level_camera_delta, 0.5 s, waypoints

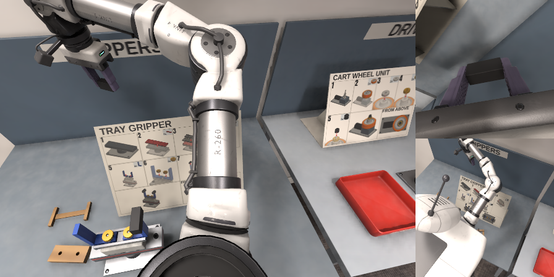R -296 296 488, 6 98 16, -93 0 37, 49. Base. Camera 625, 0 74 68, 100 0 0

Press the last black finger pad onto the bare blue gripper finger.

R495510306500541500490 B500500500
